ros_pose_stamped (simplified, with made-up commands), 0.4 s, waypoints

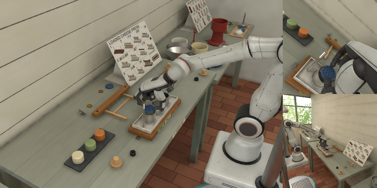R 508 24 944, 2 0 -100, 100 0 2, 24, tips 24 35 155, 24 98 156, 9 64 89, -14 61 80, -31 59 72. Camera 95 1032 1772, 34 -75 -56, -91 -41 0
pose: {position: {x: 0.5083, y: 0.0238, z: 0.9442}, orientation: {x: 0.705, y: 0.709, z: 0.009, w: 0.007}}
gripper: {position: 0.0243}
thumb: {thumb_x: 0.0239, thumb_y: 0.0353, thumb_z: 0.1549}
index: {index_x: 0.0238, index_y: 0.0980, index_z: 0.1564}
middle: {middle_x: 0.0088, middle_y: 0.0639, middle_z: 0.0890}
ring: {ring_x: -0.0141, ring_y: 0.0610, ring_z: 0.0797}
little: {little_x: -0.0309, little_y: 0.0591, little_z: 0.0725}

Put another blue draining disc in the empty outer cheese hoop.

pose: {position: {x: 0.5083, y: 0.0227, z: 0.9373}, orientation: {x: 0.704, y: 0.707, z: 0.056, w: -0.044}}
gripper: {position: 0.0095}
thumb: {thumb_x: 0.0240, thumb_y: 0.0390, thumb_z: 0.1534}
index: {index_x: 0.0244, index_y: 0.0939, index_z: 0.1549}
middle: {middle_x: 0.0088, middle_y: 0.0634, middle_z: 0.0895}
ring: {ring_x: -0.0143, ring_y: 0.0614, ring_z: 0.0792}
little: {little_x: -0.0303, little_y: 0.0590, little_z: 0.0731}
